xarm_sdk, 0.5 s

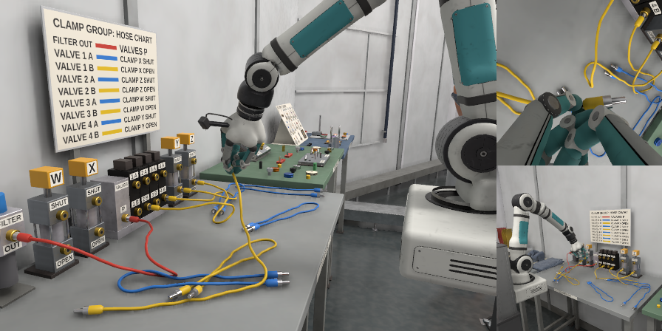R 567 -1 187, 38 -21 -90, -20 -97 14, 15, tips 0 -8 146, -20 7 93, 17 23 148, -5 7 148, 12 4 124. Base. Camera 159 806 393, 40 -89 -22, -91 -41 1
arm.set_servo_cartesian([567.2, -0.6, 187.2, 171.2, -24.0, -7.8])
arm.set_gripper_position(80)
arm.move_thumb(0.0, -8.4, 146.3)
arm.move_index(-19.9, 6.8, 93.1)
arm.move_middle(17.1, 23.4, 147.6)
arm.move_ring(-5.4, 7.0, 147.8)
arm.move_little(12.4, 3.7, 124.3)
base.move(0.0, 0.0, 0.0)

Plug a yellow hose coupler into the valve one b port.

arm.set_servo_cartesian([601.9, 15.3, 145.0, 171.7, -23.9, 0.4])
arm.set_gripper_position(0)
arm.move_thumb(0.0, -4.1, 143.8)
arm.move_index(-20.0, 6.7, 93.9)
arm.move_middle(13.3, 18.4, 145.2)
arm.move_ring(-3.4, 3.2, 145.7)
arm.move_little(12.7, 3.6, 124.0)
base.move(0.1, 0.0, 0.0)
